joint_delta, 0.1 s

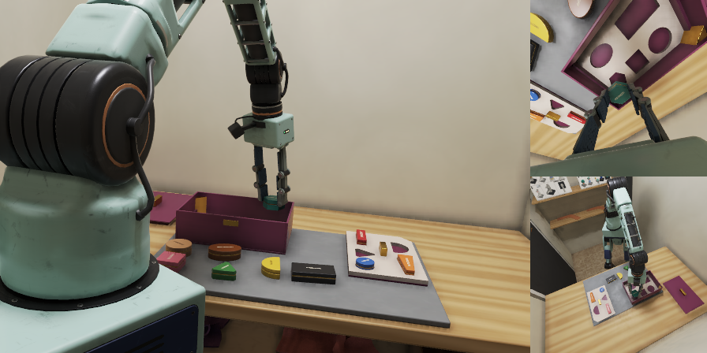R joints -24 45 1 81 -8 43 28, 617 241 111, 20 0 -98, -3 100 0, 42. Torso joints 380. Camera -179 -395 397, 75 62 -24, 65 -76 7

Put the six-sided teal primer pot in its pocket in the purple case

R499522498510499464503489
